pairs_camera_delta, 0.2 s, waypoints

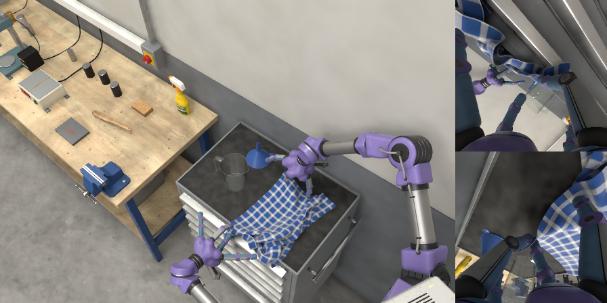R 261 113 1844, -21 45 87, -65 60 -46, 0, tips 0 -8 181, 115 0 177, -1 9 183, -115 0 177. L 6 330 1745, 66 -47 59, -10 72 68, 41, tips 0 30 179, 146 0 158, 0 -30 179, -146 0 157. Camera 1640, -7 -59 -81

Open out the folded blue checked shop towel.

R: position x=+2 y=-1 z=+2 thumb thumb_x=+0 thumb_y=+17 thumb_z=-10 index index_x=+1 index_y=+0 index_z=-1 middle middle_x=+0 middle_y=-27 middle_z=-15 ring ring_x=+0 ring_y=+0 ring_z=+0 | L: position x=-7 y=+7 z=-6 rotation rx=+0.3 ry=+0.4 rz=-0.3 grip=-1 thumb thumb_x=+0 thumb_y=+1 thumb_z=-1 index index_x=+0 index_y=+0 index_z=+1 middle middle_x=+0 middle_y=+0 middle_z=+0 ring ring_x=+0 ring_y=+0 ring_z=+0
